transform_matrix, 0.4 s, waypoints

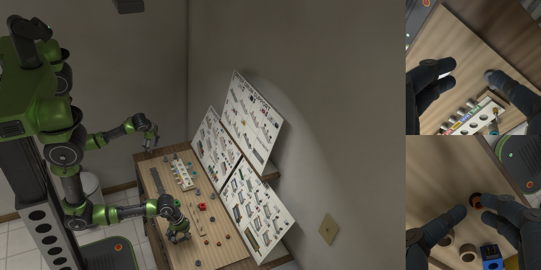R 414 -320 44, -10 7 -99, -81 58 12, 15, tips 0 -16 146, 12 16 147, -12 16 147. L 459 234 124, 0 0 -100, 82 57 0, 39, tips 0 29 146, 12 -27 146, -12 -27 146. Base. Camera 172 -1090 1353, 31 70 -65, 92 -38 4
right matrix: -0.584 -0.806 -0.099 0.414 -0.812 0.579 0.070 -0.320 0.001 0.121 -0.993 0.044; gripper: 0.015; thumb: 0.000 -0.016 0.146; index: 0.012 0.016 0.147; middle: -0.012 0.016 0.147
left matrix: -0.570 0.822 0.003 0.459 0.822 0.570 -0.005 0.234 -0.006 0.000 -1.000 0.124; gripper: 0.039; thumb: 0.000 0.029 0.146; index: 0.012 -0.027 0.146; middle: -0.012 -0.027 0.146
base: 0.000 0.000 0.000

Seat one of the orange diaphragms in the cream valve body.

right matrix: -0.584 -0.806 -0.097 0.414 -0.812 0.580 0.068 -0.320 0.001 0.118 -0.993 0.032; gripper: 0.000; thumb: 0.000 -0.006 0.146; index: 0.012 0.005 0.147; middle: -0.012 0.006 0.147
left index: 0.012 -0.028 0.147; middle: -0.012 -0.028 0.147
